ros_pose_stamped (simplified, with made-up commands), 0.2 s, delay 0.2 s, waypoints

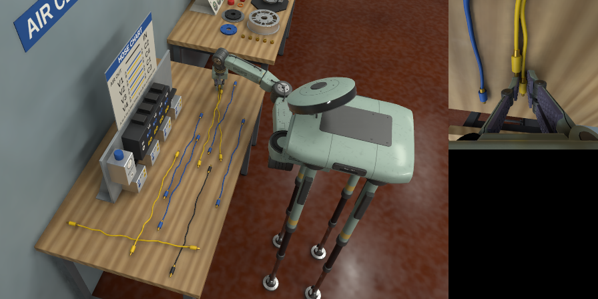R 657 -505 23, 5 -21 -98, 97 24 0, 14. Base. Camera 216 1169 1528, 15 -63 -76, -96 -28 4
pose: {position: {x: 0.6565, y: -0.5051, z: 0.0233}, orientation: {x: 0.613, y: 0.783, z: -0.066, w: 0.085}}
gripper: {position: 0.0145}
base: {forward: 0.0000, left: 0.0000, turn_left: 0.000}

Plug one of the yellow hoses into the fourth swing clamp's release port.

pose: {position: {x: 0.6560, y: -0.5032, z: 0.0293}, orientation: {x: 0.612, y: 0.784, z: -0.066, w: 0.084}}
gripper: {position: 0.0002}
base: {forward: 0.0001, left: -0.0007, turn_left: -0.001}
